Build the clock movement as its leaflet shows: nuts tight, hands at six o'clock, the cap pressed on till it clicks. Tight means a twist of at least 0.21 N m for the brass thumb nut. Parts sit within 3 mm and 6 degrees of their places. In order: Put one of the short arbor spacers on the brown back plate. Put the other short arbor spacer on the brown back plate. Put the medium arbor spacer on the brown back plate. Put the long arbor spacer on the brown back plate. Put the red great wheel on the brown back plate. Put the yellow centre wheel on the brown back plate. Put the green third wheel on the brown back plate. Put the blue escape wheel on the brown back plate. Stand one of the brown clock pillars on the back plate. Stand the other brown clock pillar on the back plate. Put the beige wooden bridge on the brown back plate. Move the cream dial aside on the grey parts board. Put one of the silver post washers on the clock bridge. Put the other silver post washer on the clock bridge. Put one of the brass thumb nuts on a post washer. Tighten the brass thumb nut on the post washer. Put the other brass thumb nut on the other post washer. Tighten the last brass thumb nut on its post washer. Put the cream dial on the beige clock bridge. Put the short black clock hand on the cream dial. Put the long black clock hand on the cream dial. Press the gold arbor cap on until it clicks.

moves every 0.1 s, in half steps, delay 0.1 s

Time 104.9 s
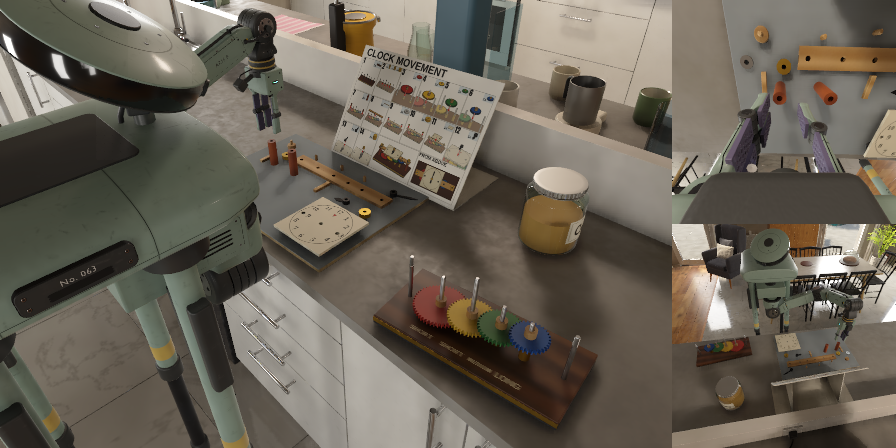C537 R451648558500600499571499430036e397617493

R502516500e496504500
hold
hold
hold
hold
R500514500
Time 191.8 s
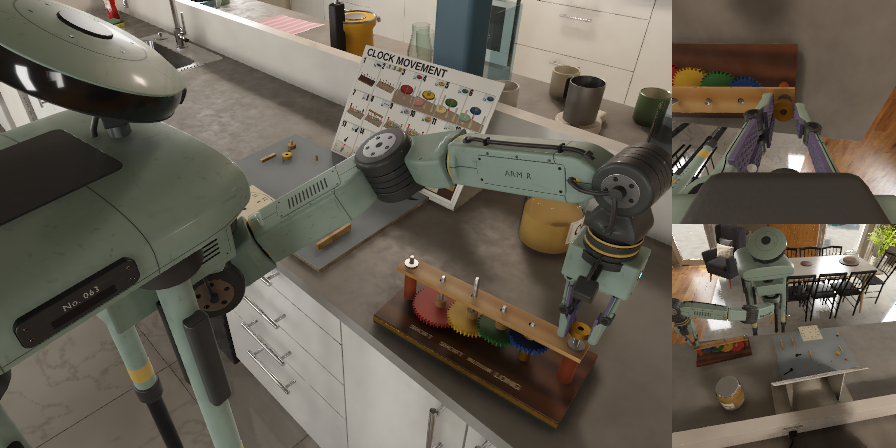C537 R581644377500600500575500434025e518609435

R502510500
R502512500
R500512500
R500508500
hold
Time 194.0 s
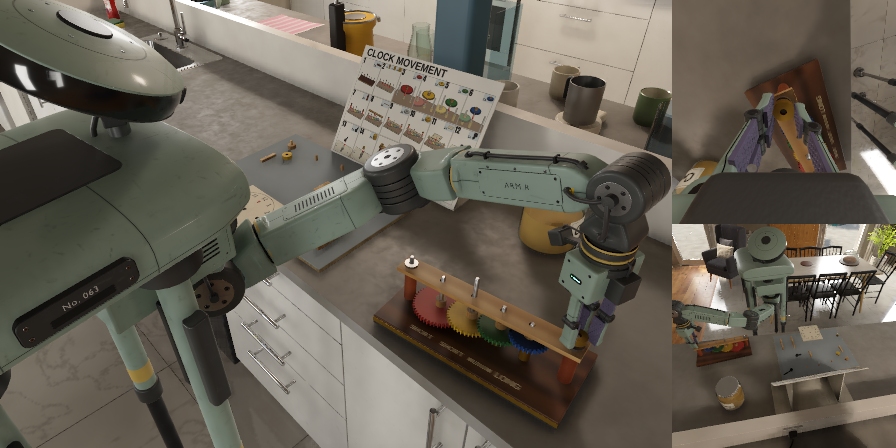C537 R581647377500600500406500467025e521617437

R500502502502612500500
R500502502500612500500
R500502502500612500500e502506498
R500502502500610500500e496486500
R500502502500612500500e496488502
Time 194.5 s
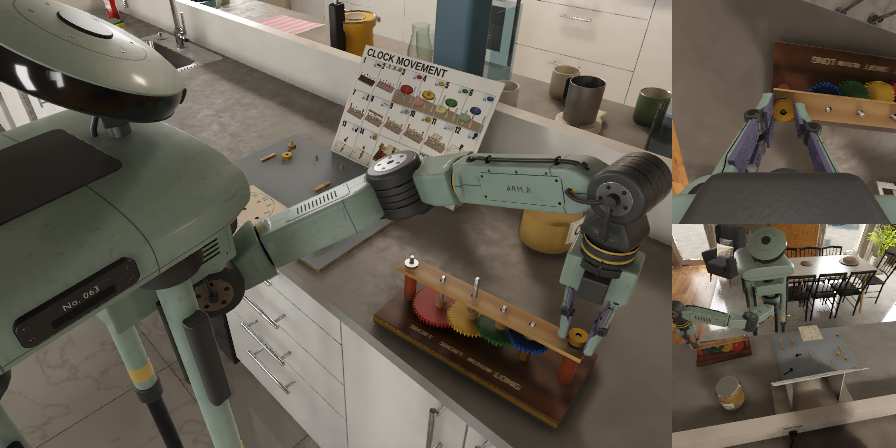C537 R581647378500600500424500565025e522620437

R500502502500612500500
R500502500500614500500e504506496
R500502500500612500500
R500502500500614500500e502506498
R500500500500606500500
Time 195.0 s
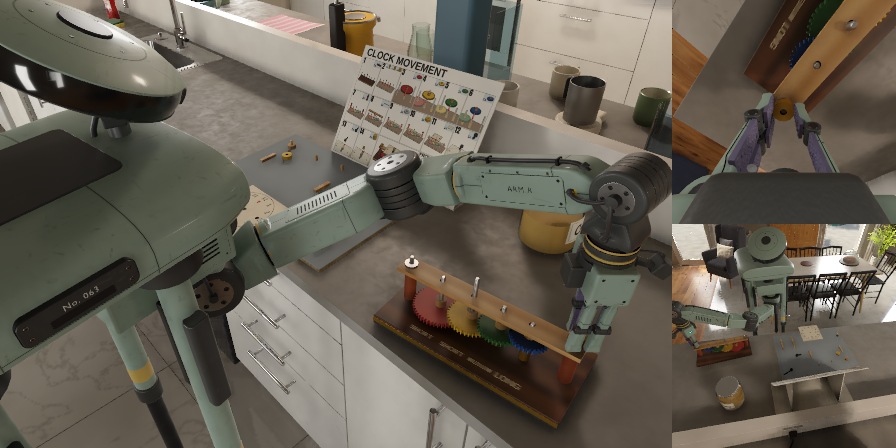C537 R582647377500600500516500599025e522620436

R500500500500568500500
R500500500500526500500
hold
hold
R500500502500500500515
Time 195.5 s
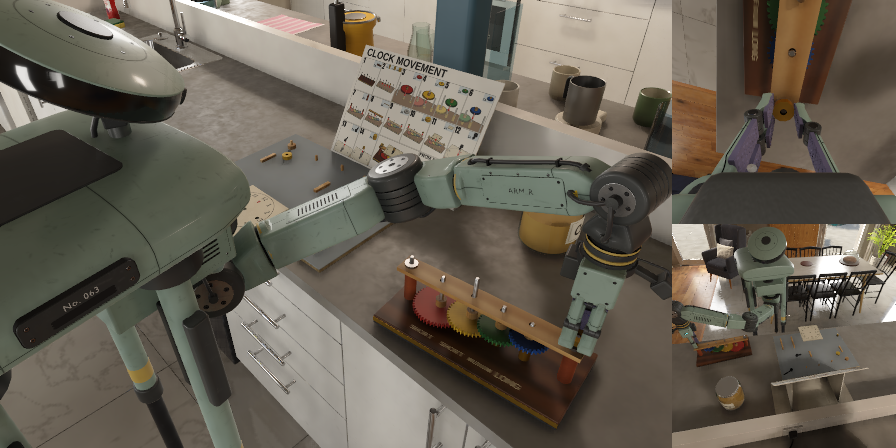C537 R582647377500600500554500584025e522621436

R500500500500500500512
hold
hold
hold
hold
R500500500500492500500
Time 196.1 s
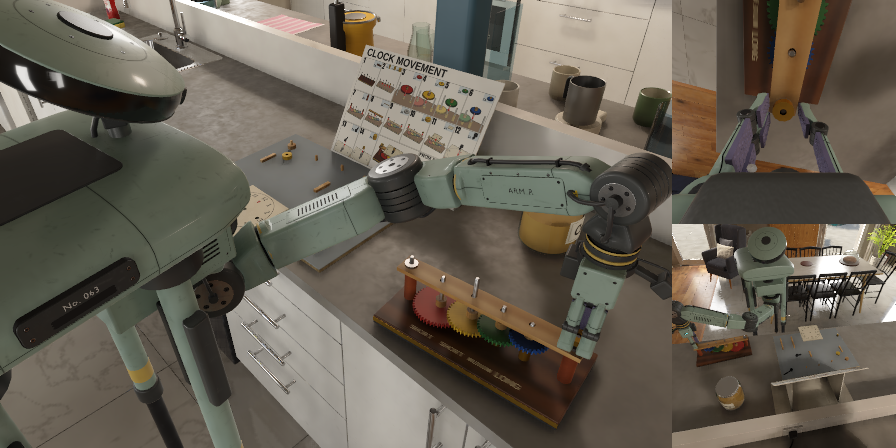C537 R582647377500600500554500584037e522621436

R500500502500452500500e498490502
R500500502500408500500
R498500500500386500500
R498502498500382500500e496494504
R500500498500382500500
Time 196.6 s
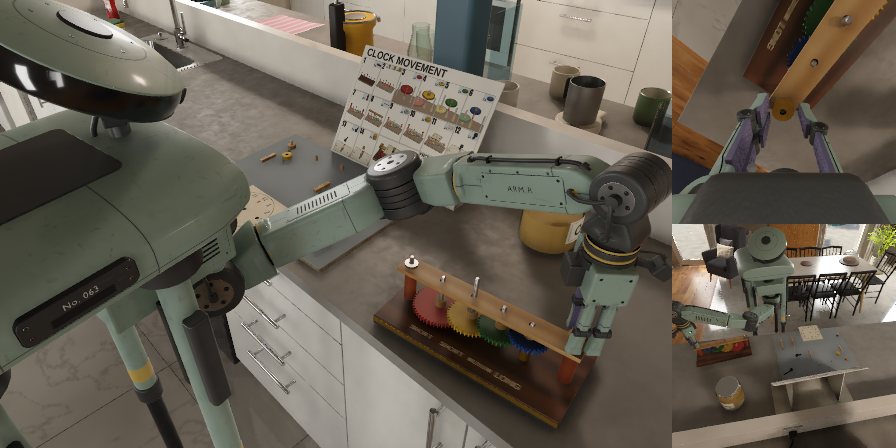C537 R582647378500600500501500600037e522620436

R500498500500382500500e494486502
R498500500500384500500
R498500502500382500500e494488506
R500500500500382500500
R500500500500382500500e494486502
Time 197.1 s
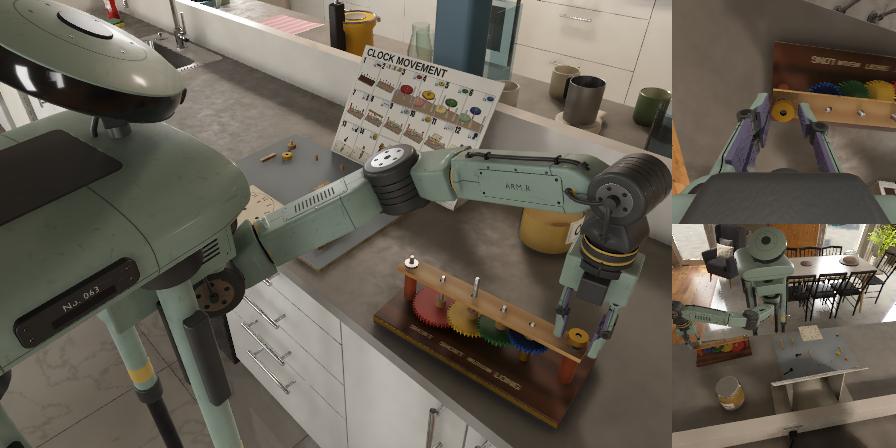C537 R581647377500600500412500548037e521617437

R500502500500384500500
R500500500500384500500e494484500
R502498500500384500500
R502498500500382500500e492484498
R500500500500382500500
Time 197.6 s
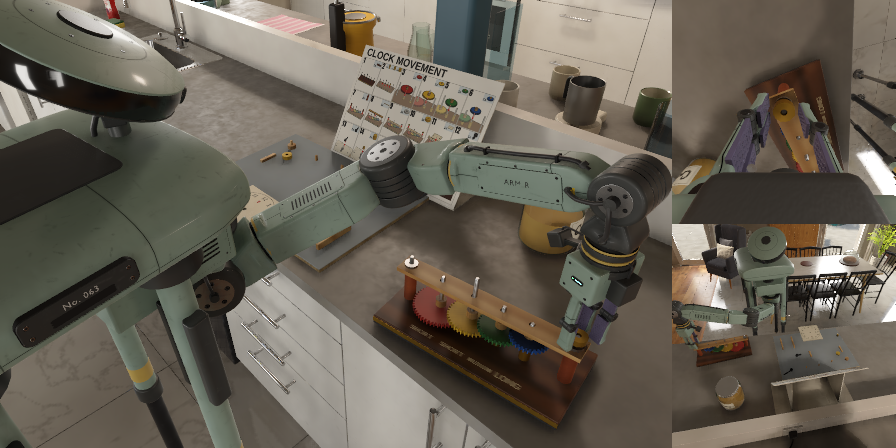C537 R581647377500600500416501445037e519613437

R500500500500382500500e492484500
R502500500500384500500
R502498500500382500500e490482498
R500500500500384500500
R500502502500382500500
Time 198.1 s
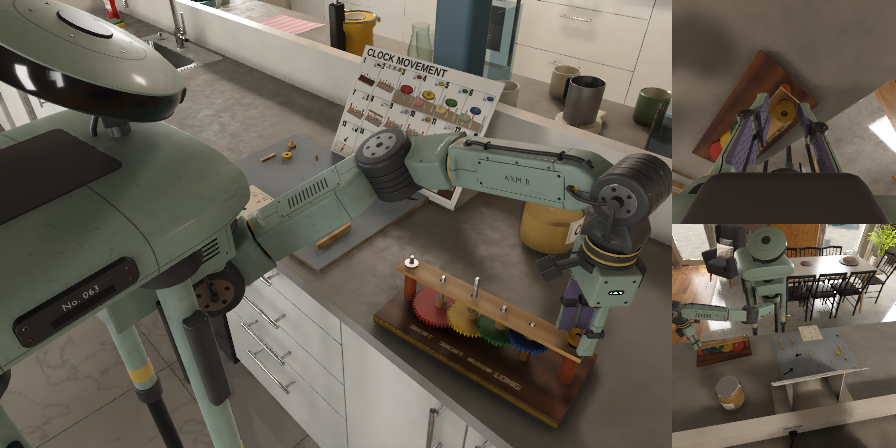C537 R582647377500600501510501400037e517609436

R502502502500382498500
R502500502500382500500
R500498500500382500500
R498500500500382500500e502506502
R498500500500382500500
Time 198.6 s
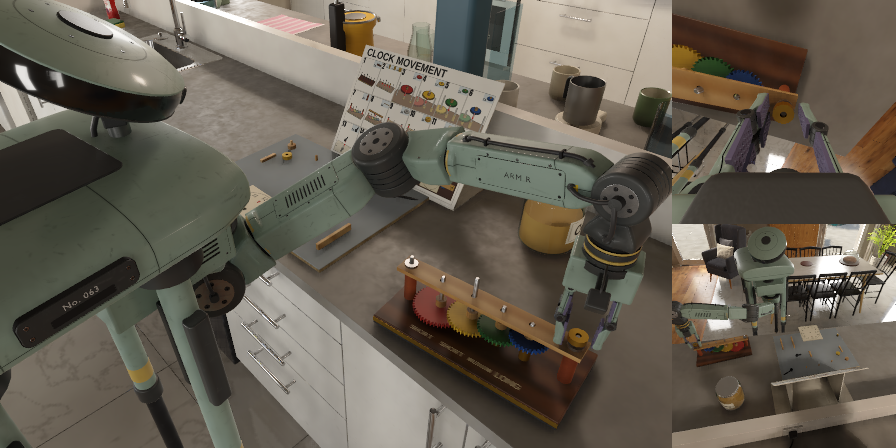C537 R582647378499600500592501462037e516607436

R500502500500390500500
R500500500500430500500
R500500500500474500500
hold
R500500500
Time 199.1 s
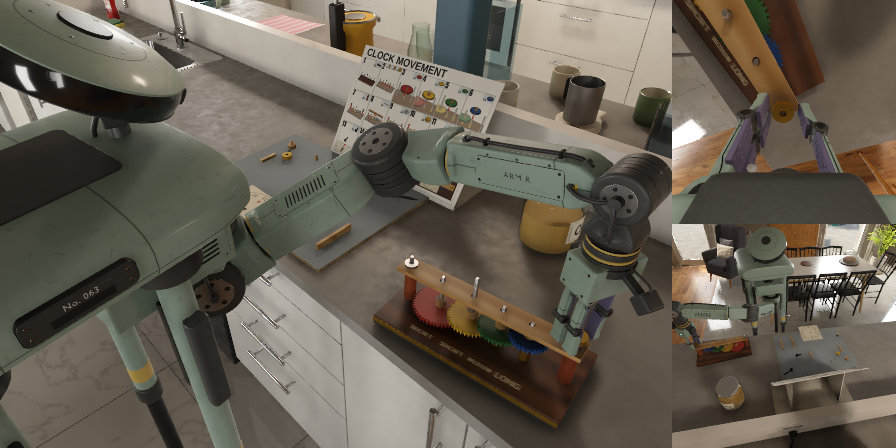C537 R582648378499600500594501535037e516607436

R500500500500502500485
hold
R500500500
hold
hold
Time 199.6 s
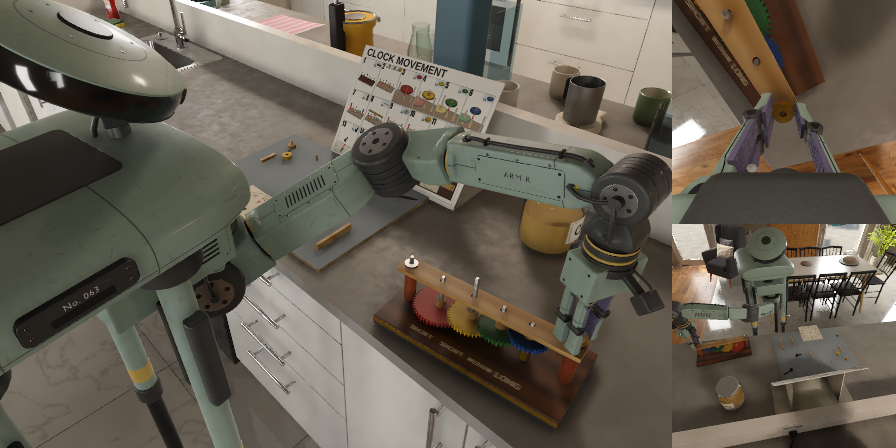C537 R582648377499600500594501534027e516607436

hold
R500500500500508498500
R500498500500548498500
R500498500500590500500e506508500
R500498500500610500500
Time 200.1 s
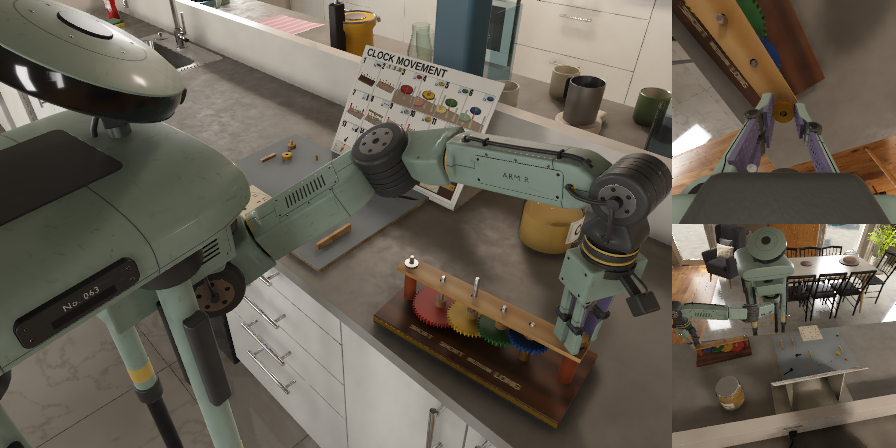C537 R582648377500600500598500520026e517608436

R500498500500618500500e506514502
R500498500500616500500
R498498498500616500500e506514500
R498498500500614500500
R498498500500616500500e506512500
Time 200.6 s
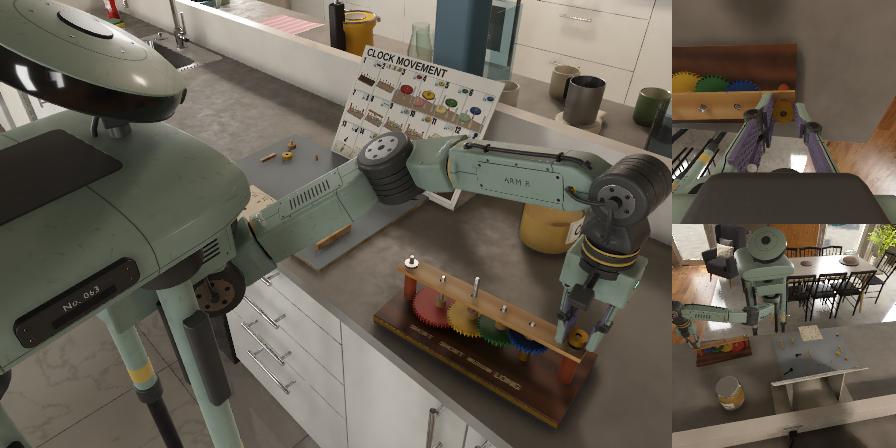C537 R582648377500600500566500425026e519612437

R498498500500618500500
R498498500502620500500e504510500
R498498500502618500500
R498498502500616500500
R498498502500616502500e502508500
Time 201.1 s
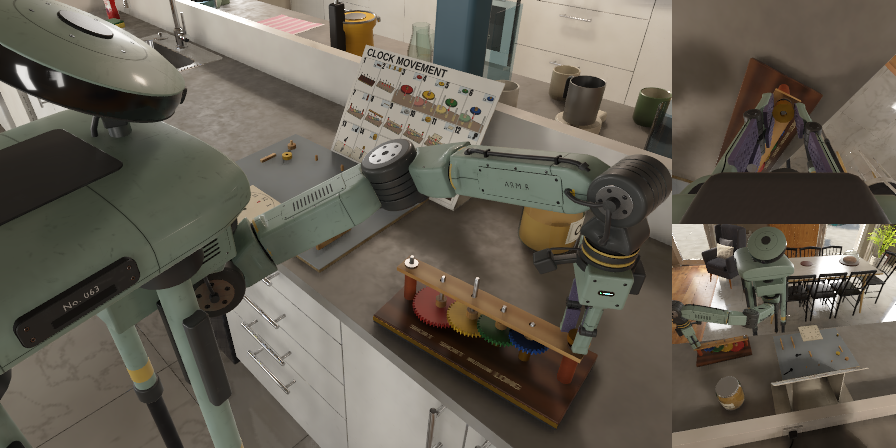C537 R581648377501600500464501407026e520615437

R498498504502618502500
R498500502502616500500
R500500502500618500500e504510500
R500500502500616500500
R500500502500614500500
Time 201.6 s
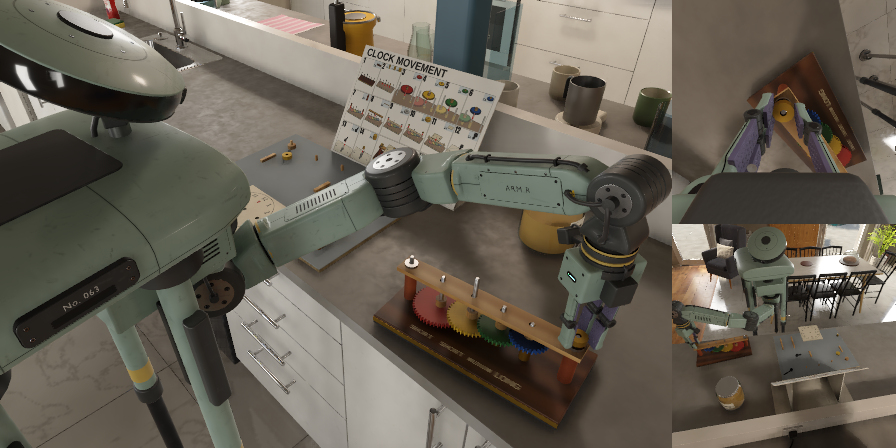C537 R581648377500600500401500487026e521619437

R500500502500618500500e502504498
R500500502500616500500e494484502
R500498502500616500500
R500498502500618500500e500498498
R500498502500618500500
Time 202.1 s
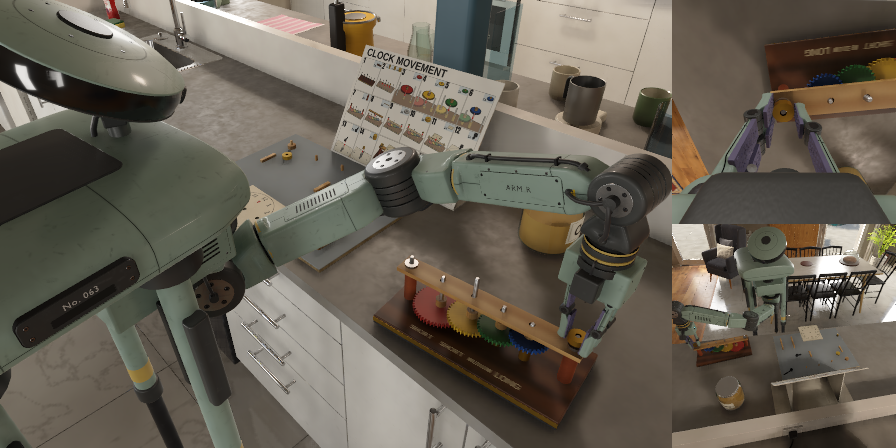C537 R581648377500600500441500581026e521619437

R500498500500616500500e502506498
R500498500500616500500
R500500500500610500500e502506498
R500500502500568500500
R500500502500526500500
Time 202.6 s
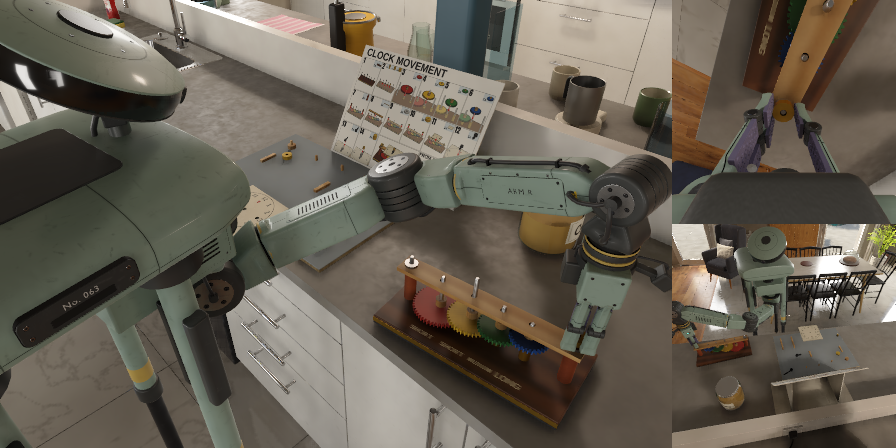C537 R582648377500600500542500591026e522621436

hold
hold
R498498502500498500515
R498498502500498500511
hold
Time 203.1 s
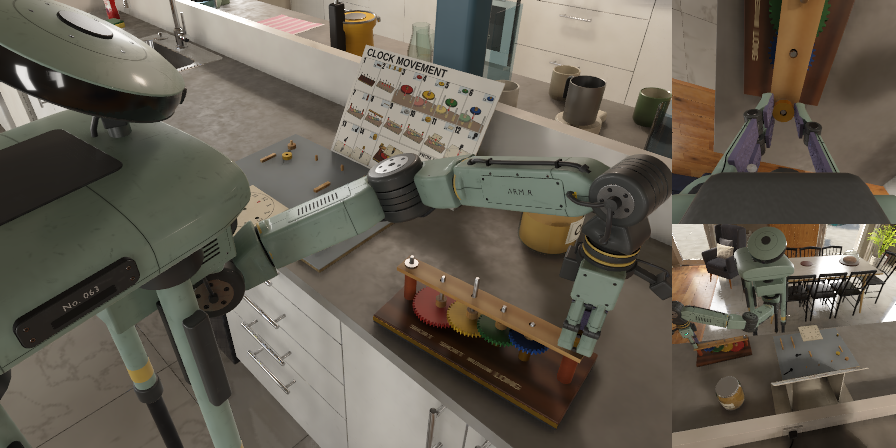C537 R582648377500600500552500585026e522621436

R500500500
R502502498500492500500
R500502498500452500500
R500500500500408500500e496492502
R500498500500386500500
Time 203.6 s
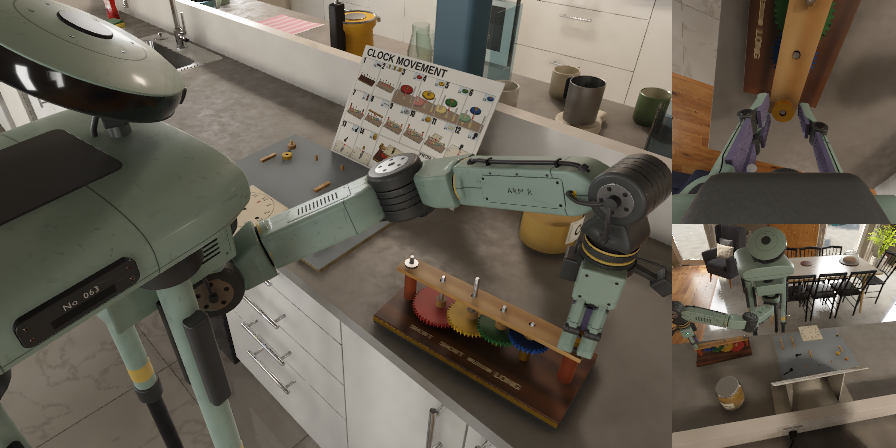C537 R581648378500600500539500592037e522621436

R500498500500384500500e494488504
R498502500500384500500
R500502500500384500500
R500500498500384500500e496490500
R500500498500384500500
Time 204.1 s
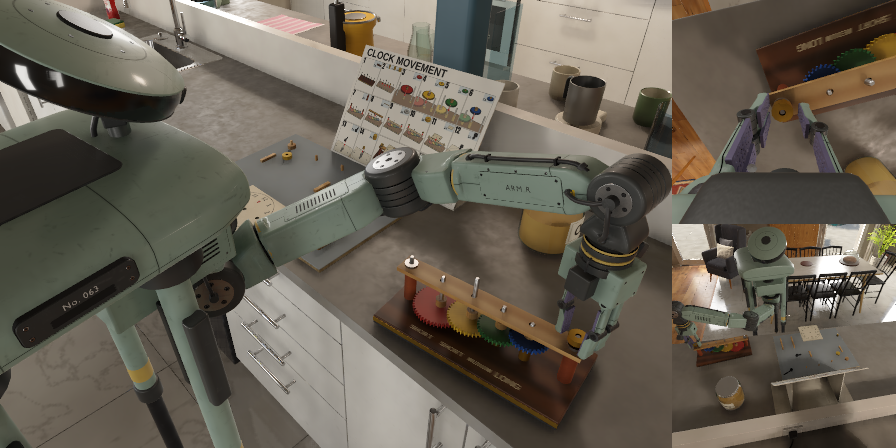C537 R581648378500600500439500579037e521619437

R500500500500384500500e492484504
R500500500500382500500
R500498500500380500500
R500498500500382500500e494486500
R502500500500384500500
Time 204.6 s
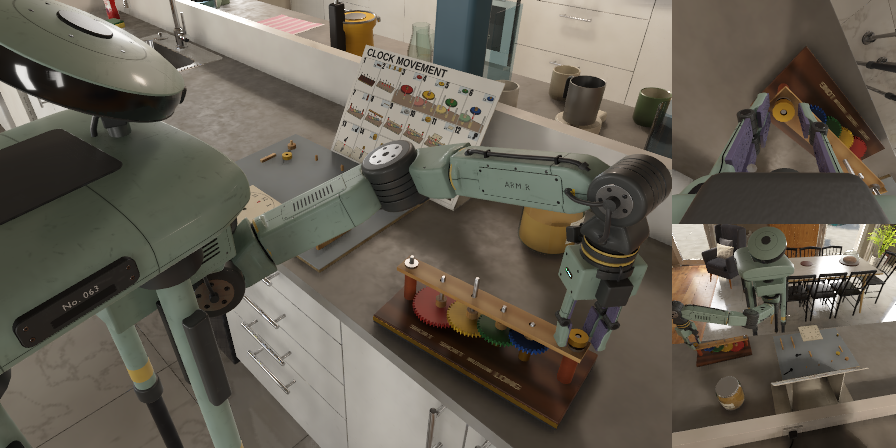C537 R581648377500600500401500483037e520616437

R502500500500384500500e492484500
R500500498500382500500
R500500500500382500500e492482500
R500500500500384500500
R500500502500382500500e492482498
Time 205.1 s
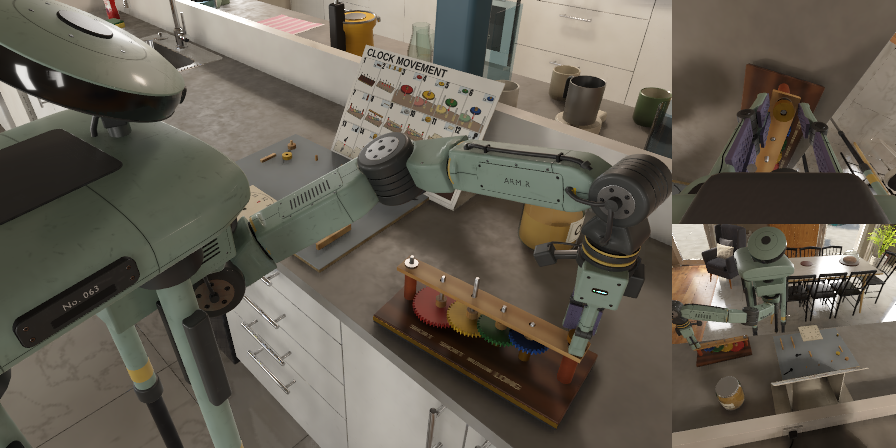C537 R581648377500600500468500405037e518611437

R500500500500386500500
R500500500500384498500e492482498
R500500498500384498500e498494500
R500500500500382500500
R500500500498382500500
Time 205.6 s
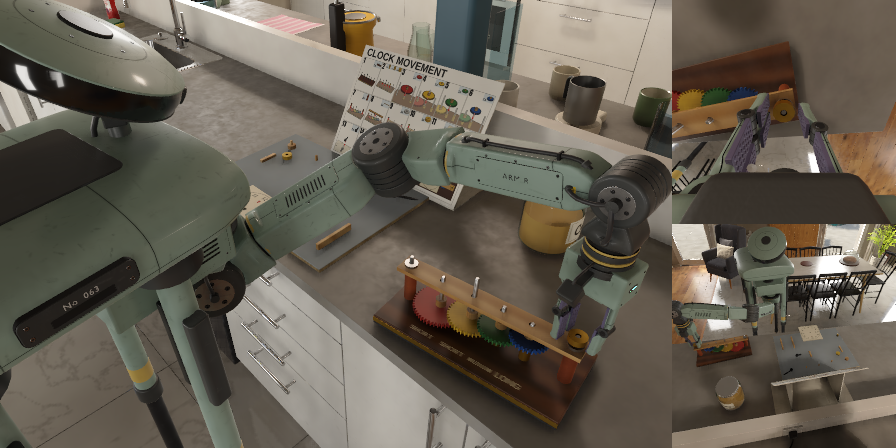C537 R581648377500600501568500427037e517608436

R500500502500382500500e502504500
R500498500500382500500
R502500498500390500500
R500500500500430500500
R500500500500476500500
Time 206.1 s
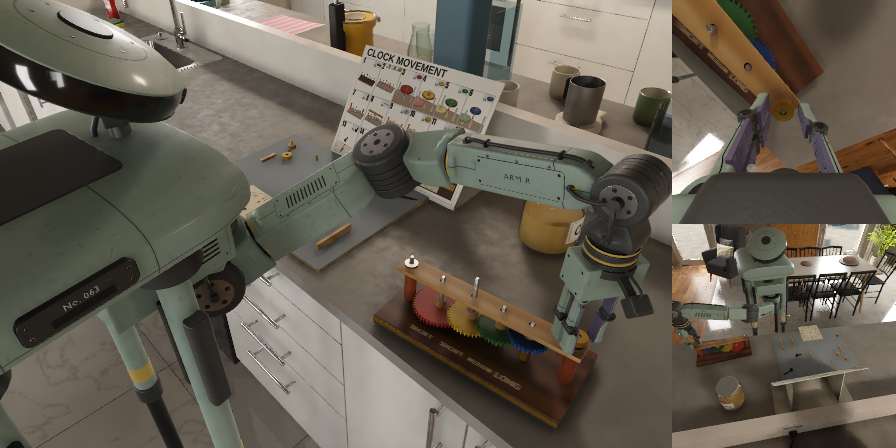C537 R582648377500600500597500524037e517608436

hold
R500500500
R500500500500500500485
hold
R500500500
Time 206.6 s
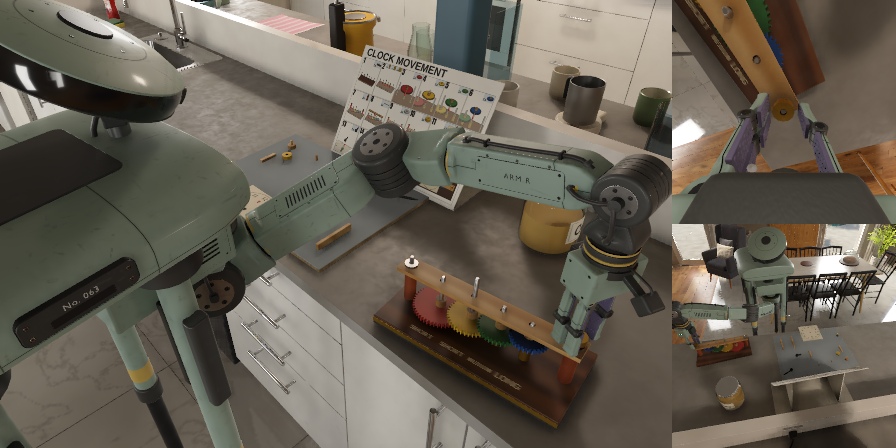C537 R582648377500600500594500535035e517607436

hold
hold
hold
R500500500500508500500
R500500500500548500500
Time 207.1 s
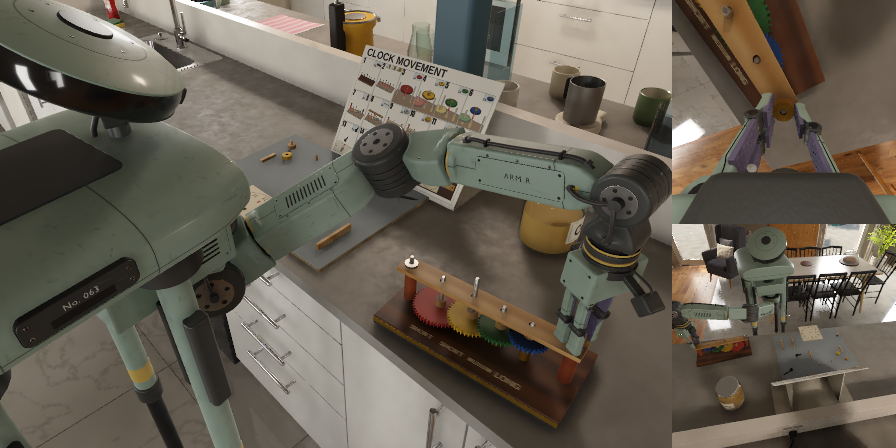C537 R582648377500600500594500534026e517607436

R500500502500592500500e504510504
R500500502500612500500
R500500502500616500500e506514502
R500500502500616500500
R500500502500616500500e506514502
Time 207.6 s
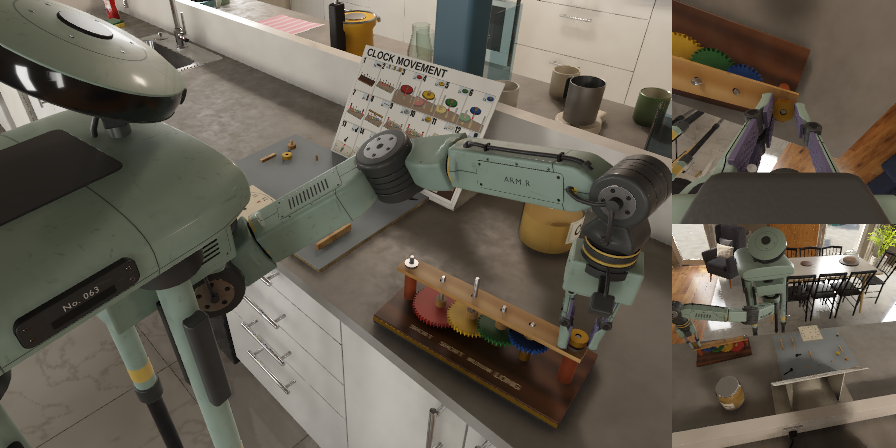C537 R582648377500600500586500449026e518610436

R500500502500616500500
R500500502500616500500e506512502
R502500502500618500500
R502500502500618500500e504512500
R502500502500616500500
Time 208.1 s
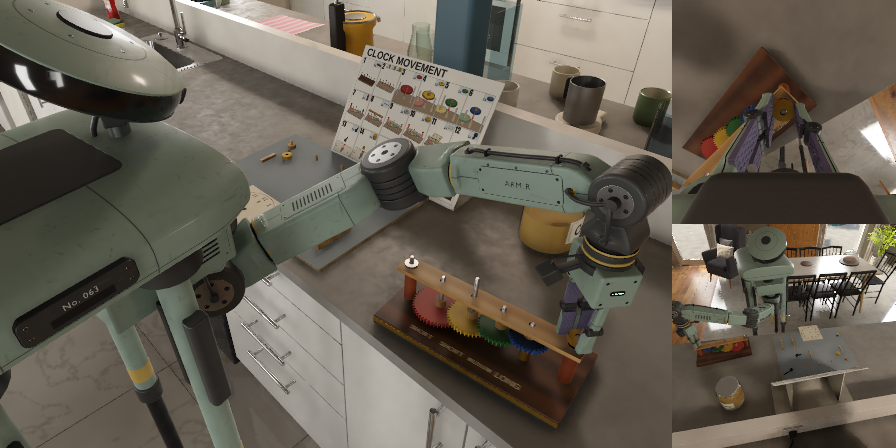C537 R581648377500600500496500400026e520615437

R502500502500618498500e504510502
R502500502500618498500
R502500502500618500500e504510500
R502502502500616500500
R502502502500616500500e504506498
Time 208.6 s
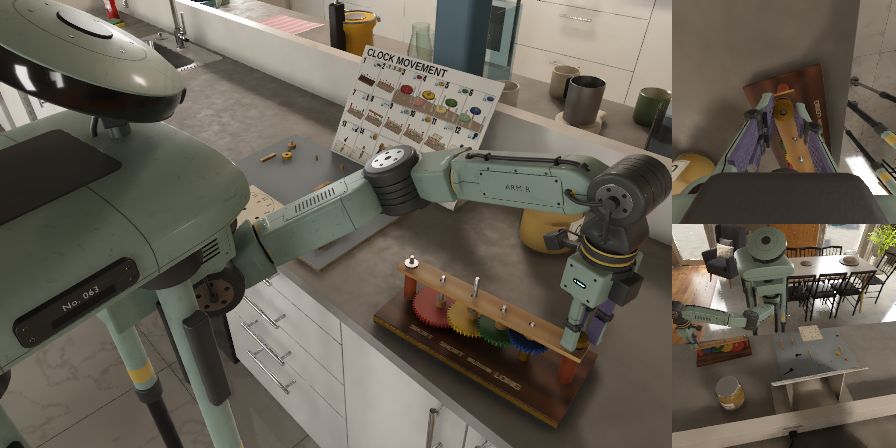C537 R581648377500600500410500456026e521618437

R502502502500616500500
R502502500500618500500
R502500500500618500500e498502502
R502500502500616500500e494484502
R500500502500616500500
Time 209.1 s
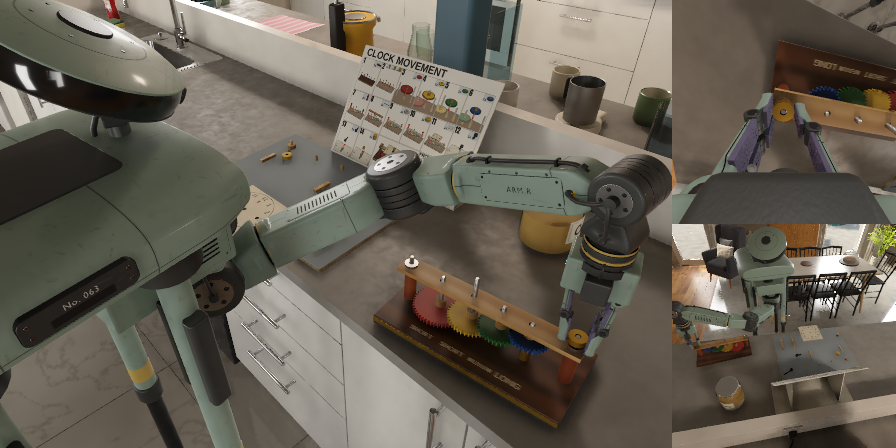C537 R581648377500600500419500558026e522620437

R500500502500616500500e500502500
R500500500500616500500
R500500500500618500500e504504496
R500500500500618500500
R500500502500610500500
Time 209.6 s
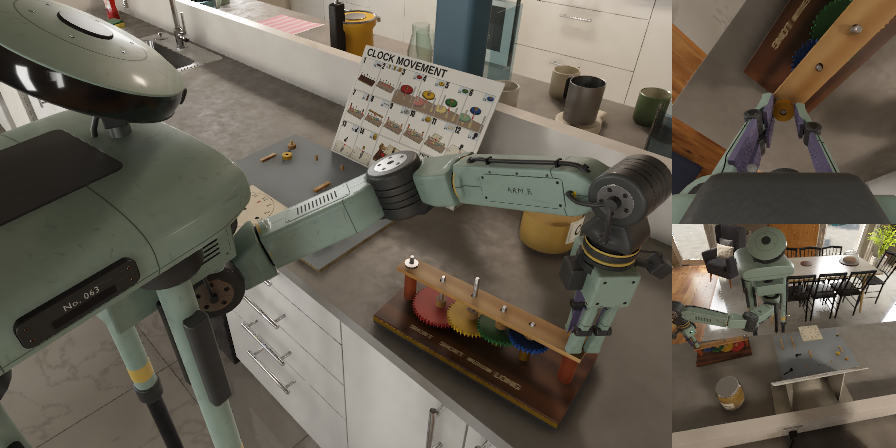C537 R582648377500600500513500599026e522620436

R500500502500570500500
hold
hold
hold
R500500502500500502514
R500500502500500502511
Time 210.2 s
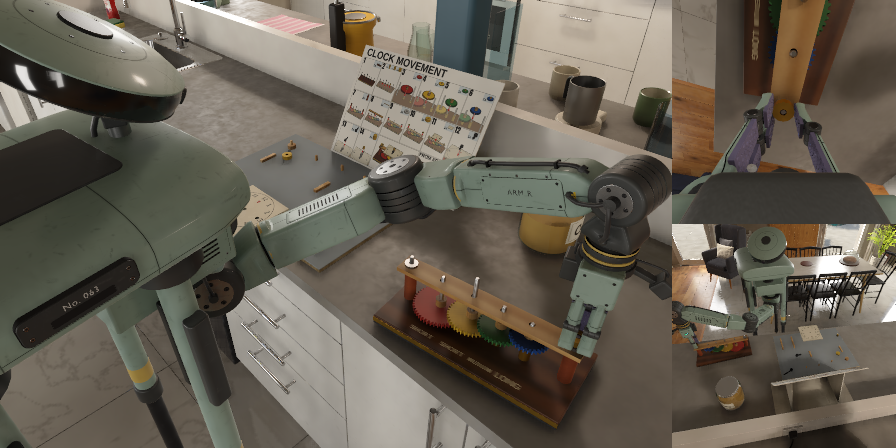C537 R582648377500600500552500585026e523622436

hold
hold
hold
hold
R500500500500474500500e496492504
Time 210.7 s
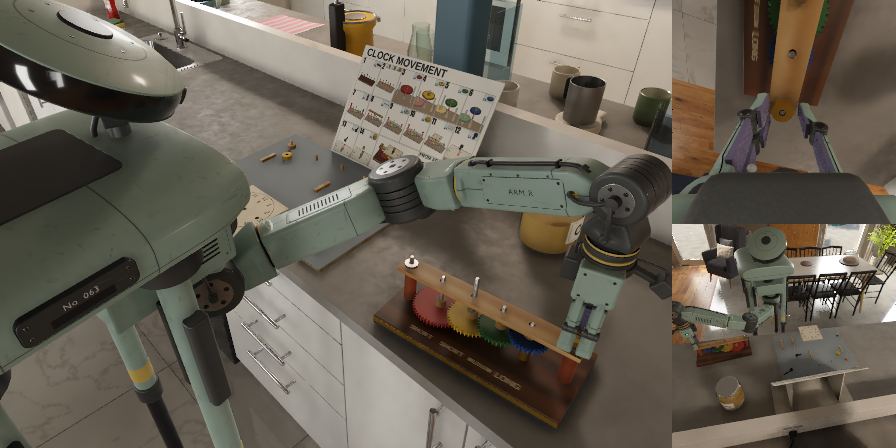C537 R582648378499600500552500585037e523622436

R498500500500430500500
R500500500500396500500
R500500498500388500500e496490502
R500500498500388500500
R500500500500386500500e494488504
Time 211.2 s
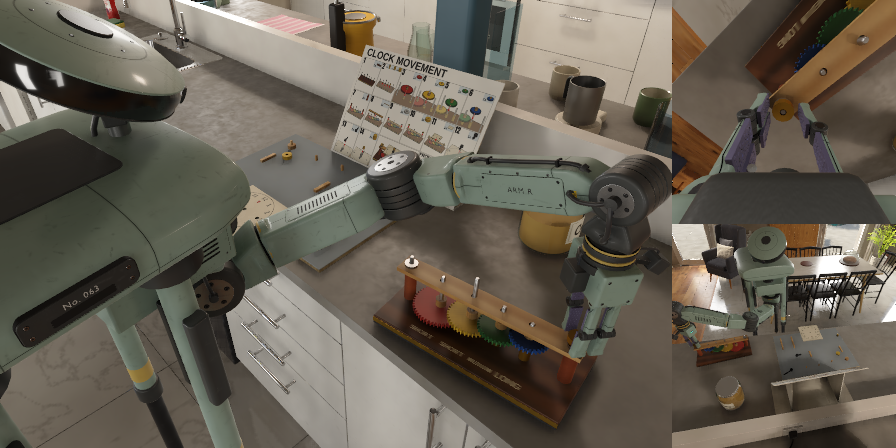C537 R582648378500600500480500598037e522620437

R500500500500384500500
R500500500500384500500
R500500500500384500500e496488502
R500500500500386500500
R500498500500384500500e494486500
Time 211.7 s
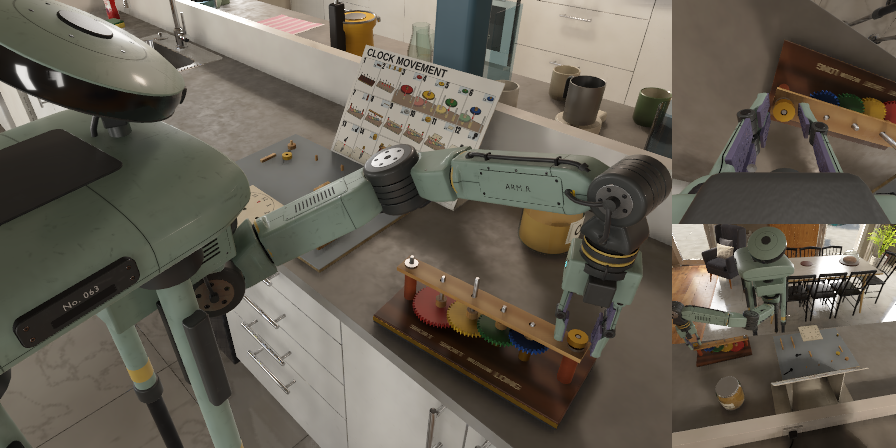C537 R582648378500600500405500530037e521617437

R502502500500384500500
R502500500500384500500e494486500
R500500498500384500500
R498498500500384500500e494482500
R500500500500386500500
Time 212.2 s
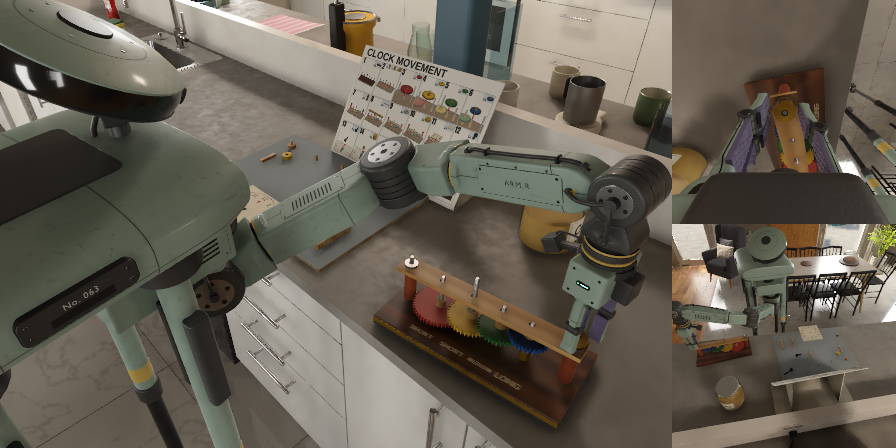C537 R582648377501600500428501431037e520614437

R502500500500388500500e492484498
R500500500500384500500
R500500502500384500500e492484500
R500500502500386500500
R500500500500384500500e490482498
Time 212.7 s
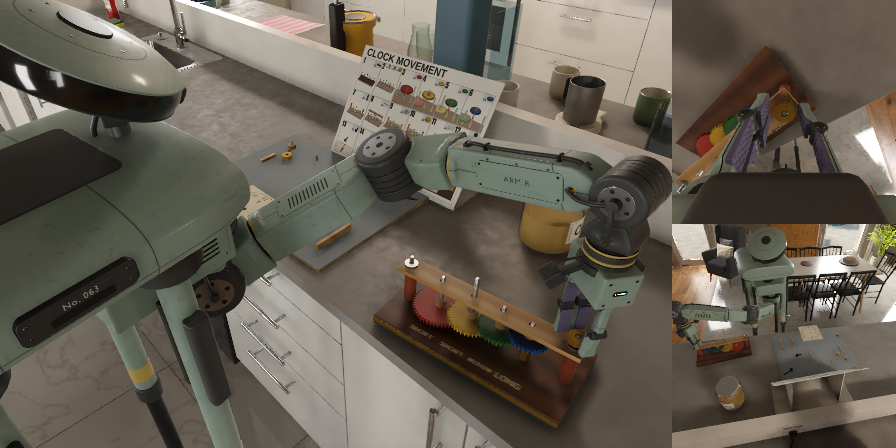C537 R582648377500600501525501403037e518610437

R500500500500388500500
R500498500500386498500e500500500
R500500500500386498500
R500502502500386500500
R500500502500386500500e500500502
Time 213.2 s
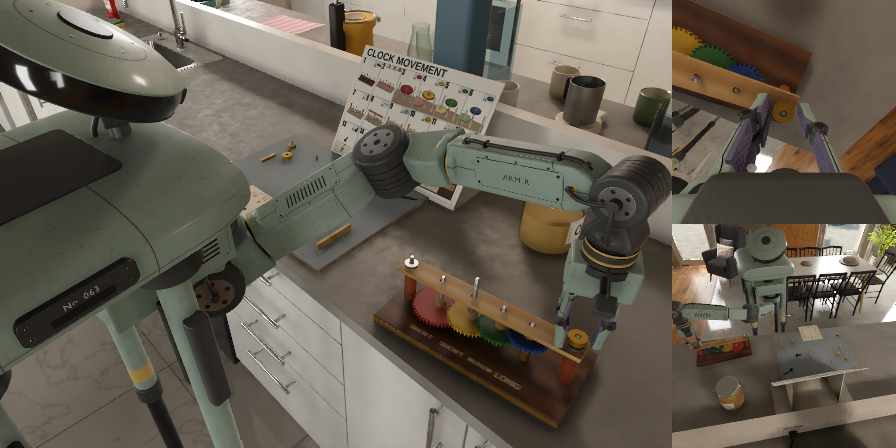C537 R582648378500600501597500474037e517608436

R500500500498412500500
R500500500500456500500
R500500500500488500500
hold
hold
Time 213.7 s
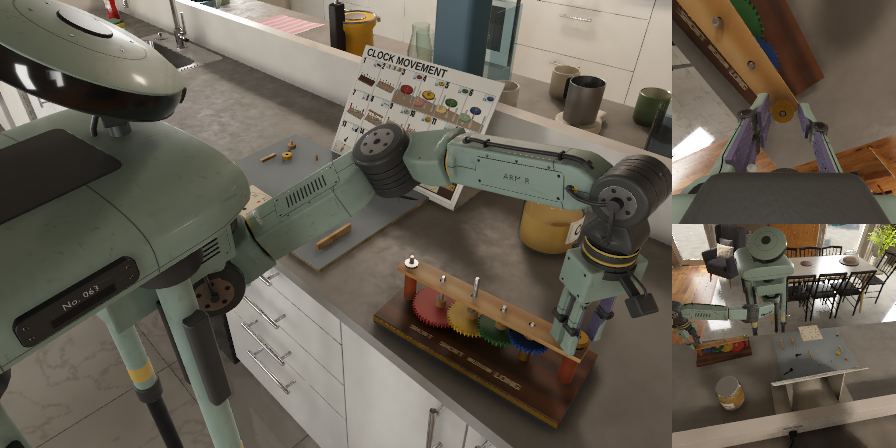C537 R582648378500600500597500525037e517608436

R500500500500502500485
hold
R500500500500500500500
hold
hold
